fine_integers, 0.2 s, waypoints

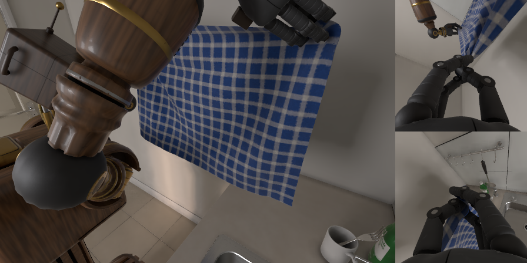R 271 -680 1575, 63 -62 -47, -77 -46 -45, 0, tips 0 0 142, 23 -12 140, 0 12 151, -23 -11 140. L 307 -111 1604, 0 -100 0, 90 0 -43, 0, tips 0 -1 141, 23 13 140, 0 -13 150, -23 12 140. Camera -137 -731 1569, 72 53 -45, 59 -81 -2
27113,-67985,157507,20595,-15649,15513,0,0,48,14175,2303,-1168,13994,0,1169,15064,-2303,-1140,14016,30658,-11053,160448,9641,15242,-15259,0,0,-86,14144,2303,1269,13995,0,-1314,14959,-2303,1229,13997

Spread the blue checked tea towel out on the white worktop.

26794,-68107,157566,20571,-15664,15450,7,0,1829,12952,2303,-1159,13978,0,-1451,13943,-2303,-1174,13993,30559,-10967,160435,9639,15250,-15257,0,0,-1772,12982,2303,1283,13992,0,1067,13917,-2303,1262,13974
